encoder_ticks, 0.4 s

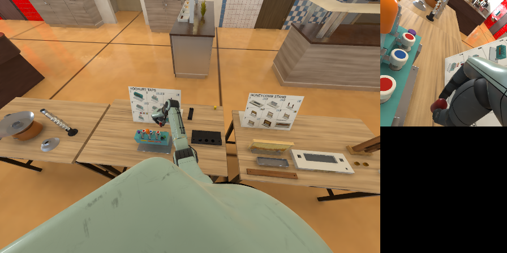R joints -67 34 65 29 -76 -53, 237 655 121, 0 1 -100, -48 88 0, 8, tips 19 35 148, 21 73 150, 8 53 81, -13 50 71. Torso joints 733. Base. Head 53 55. Camera 74 58 902, 34 46 -82, 80 -60 0
1283,2435,2792,2379,1186,1447,8,19,35,148,21,73,150,8,53,81,-13,50,71,733,0,0,2048,2652,2674

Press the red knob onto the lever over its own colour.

1267,2368,3051,2345,1037,1587,0,21,52,144,24,56,145,8,53,76,-13,51,68,733,0,0,2048,2650,2674
